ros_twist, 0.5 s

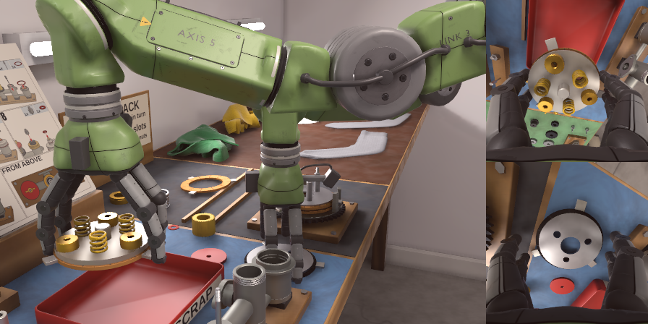R 386 121 18, 0 0 -100, -29 96 0, 126, tips 18 -78 145, 18 74 147, -18 74 147, -18 -74 146. L 546 357 131, 0 0 -100, -100 -10 0, 102, tips 19 55 148, 18 -63 148, -18 -63 147, -18 68 148. Base. Camera 247 833 391, 25 -92 -29, -96 -26 -1

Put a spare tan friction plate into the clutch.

right_twist: {linear: {x: 0.019, y: -0.030, z: 0.173}, angular: {x: 0.00, y: 0.00, z: -0.03}}
right_gripper: {position: 0.126}
right_thumb: {thumb_x: 0.000, thumb_y: 0.008, thumb_z: 0.002}
right_index: {index_x: 0.000, index_y: -0.005, index_z: 0.000}
right_middle: {middle_x: 0.000, middle_y: -0.005, middle_z: 0.000}
right_ring: {ring_x: 0.000, ring_y: 0.006, ring_z: 0.000}
left_twist: {linear: {x: 0.000, y: 0.000, z: 0.000}, angular: {x: 0.00, y: 0.00, z: 0.00}}
left_gripper: {position: 0.087}
left_thumb: {thumb_x: 0.000, thumb_y: 0.000, thumb_z: 0.000}
left_index: {index_x: 0.000, index_y: 0.000, index_z: 0.000}
left_middle: {middle_x: 0.000, middle_y: 0.000, middle_z: 0.000}
left_ring: {ring_x: 0.000, ring_y: 0.000, ring_z: 0.000}
cmd_vel: {linear: {x: 0.000, y: 0.000}, angular: {z: 0.000}}
